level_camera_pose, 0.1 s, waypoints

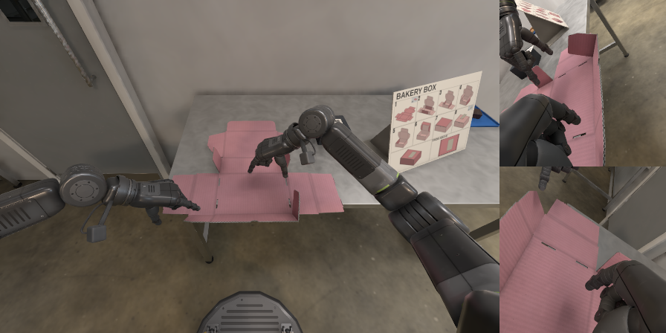R 56 490 392, 1 100 0, -99 1 16, 66, tips 15 -8 124, 15 102 125, 6 44 74, -10 41 66, -22 39 60. L -194 499 253, 12 99 5, -94 12 -32, 64, tips 15 7 124, 15 -101 125, 6 -44 74, -10 -40 66, -22 -39 59. Base. Head 0 48. Camera 1397, 0 76 65, 100 0 0
R514622348501600500401501516066t500500500i500500500m500500500r500500500l500500500 L451625313512599505406512468064t500500500i500500500m500500500r500500500l500500500 B500500500 E500500

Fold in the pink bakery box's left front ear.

R511625349499600500401499515066t500501500l501500499 L447629306507600502404507473065m500500499r500500499 E499499
